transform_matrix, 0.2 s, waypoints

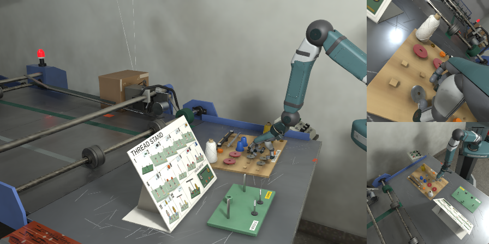R 391 -334 42, 0 0 -100, 68 -73 -1, 28, tips 16 18 107, 16 76 107, 6 44 74. Base. Camera 1010 1162 757, -17 -93 -32, -98 18 -2
matrix: 0.733 0.680 -0.003 0.391 0.680 -0.733 0.004 -0.334 0.001 -0.005 -1.000 0.042; gripper: 0.028; thumb: 0.016 0.018 0.107; index: 0.016 0.076 0.107; middle: 0.006 0.044 0.074
base: 0.000 0.000 0.000

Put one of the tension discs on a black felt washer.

matrix: 0.732 0.681 -0.002 0.391 0.681 -0.732 0.004 -0.334 0.001 -0.004 -1.000 0.016; thumb: 0.017 0.018 0.107; index: 0.016 0.077 0.107; middle: 0.006 0.044 0.073
base: -0.001 0.000 0.000
